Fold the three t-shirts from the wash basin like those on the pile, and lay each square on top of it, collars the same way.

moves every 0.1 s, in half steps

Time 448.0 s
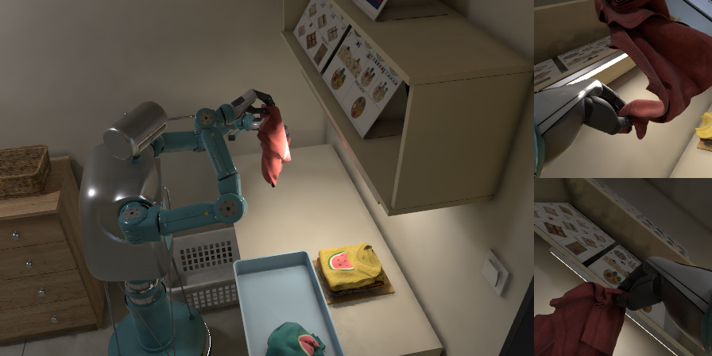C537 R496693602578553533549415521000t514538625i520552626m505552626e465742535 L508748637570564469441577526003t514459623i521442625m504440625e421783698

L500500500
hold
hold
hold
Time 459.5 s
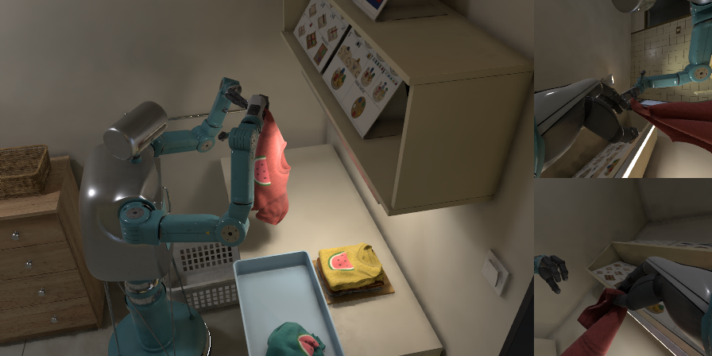C537 R491694601524556579517417553000t515538625i520552626m505551625e466754526 L475715645566520428543568559041t515481624i521425625m504425626e422781698

R496500500500470500500 L494506502509510479500
R494500502500472500500 L496506500509508479500
R496502501500472500500 L496506500508508477500
R494500500500472500500 L497506497510510477500
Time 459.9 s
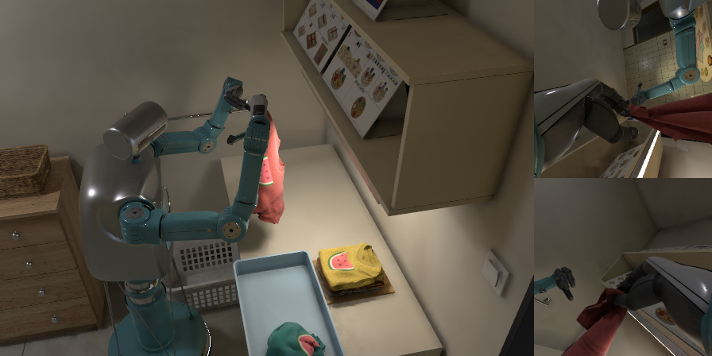C537 R490694601509556583506417555000t515538625i520552626m505551625e467753529 L474716645564515425555558559041t515481624i521425625m504425626e424781695

R496502500500472500500 L497506499510510477500
R494500502499472498500 L497506499508510477500
R494500502497472499500e498476512 L496506500509508479500
R494500502498472501500e498472505 L496506500509508479500
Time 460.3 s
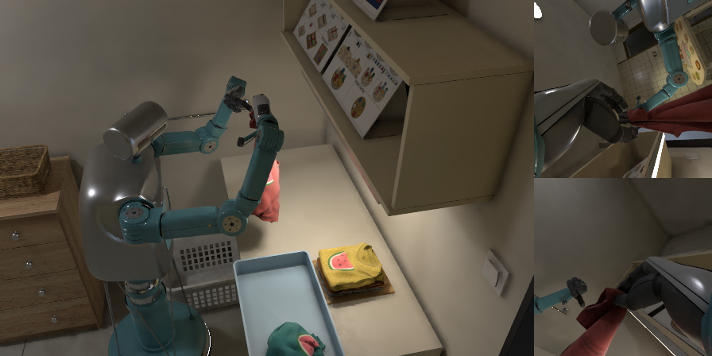C537 R488694601491556582493417556000t515538625i520552626m505551625e467750533 L474717645561509421569542558041t515481624i521425625m504425626e427779693

R497500499500472500500 L495506498510508477500
R496500501500472500500 L497506497510510477500
R496500501498472501500 L497506499508510477500
R494502502498472501500 L495506498508508477500e504488500
